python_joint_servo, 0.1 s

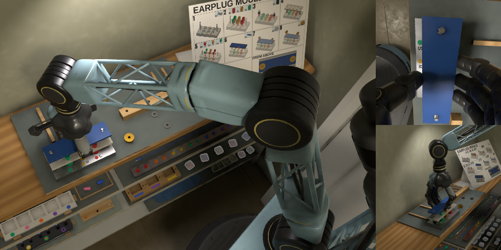R joints -18 20 6 94 -2 65 41, 663 249 103, 0 0 -100, 96 -29 0, 44, tips 0 -34 175, 30 33 178, 0 33 178, -30 33 177. Torso joints 260. Camera 187 508 1108, 25 -44 -86, -74 -66 12
arm.servo_j([-0.306, 0.356, 0.110, 1.645, -0.043, 1.139, 0.717])
arm.gripper.move(0.044)
arm.move_thumb(0.000, -0.034, 0.175)
arm.move_index(0.030, 0.033, 0.178)
arm.move_middle(0.000, 0.033, 0.178)
arm.move_ring(-0.030, 0.033, 0.177)
torso.move(0.260)

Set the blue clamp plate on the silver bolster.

arm.servo_j([-0.306, 0.359, 0.110, 1.650, -0.044, 1.130, 0.717])
arm.gripper.move(0.029)
arm.move_thumb(0.000, -0.014, 0.169)
arm.move_index(0.030, 0.022, 0.175)
arm.move_middle(0.000, 0.022, 0.175)
arm.move_ring(-0.030, 0.023, 0.175)
